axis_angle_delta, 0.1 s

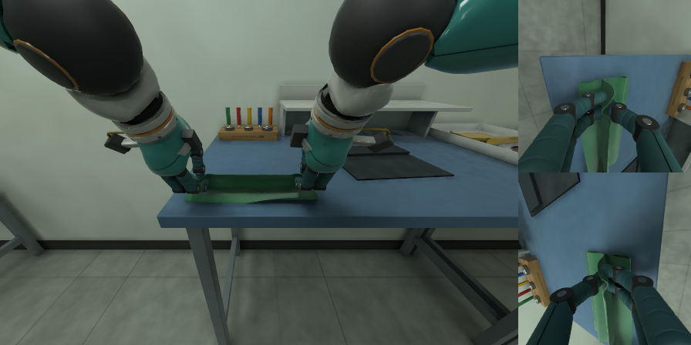R 488 -89 895, 54 1 -84, -84 4 -54, 0, tips 0 -6 146, 12 2 147, -12 4 147. L 489 117 890, 54 -6 -84, 84 -5 55, 0, tips 0 7 146, 12 -5 148, -12 -4 146. Base. Head 0 29. Camera 199 0 1062, 88 0 -48, 0 -100 0

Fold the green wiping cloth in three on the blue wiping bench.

right position: 0.0 0.0 0.0; thumb: 0.0 -0.3 -0.2; index: 0.0 0.7 -0.1; middle: 0.0 0.6 -0.1
left position: 0.0 0.0 0.0; thumb: 0.0 0.3 -0.2; index: 0.0 -0.4 -0.2; middle: 0.0 -0.5 -0.1
base: 0.0 0.0 0.0
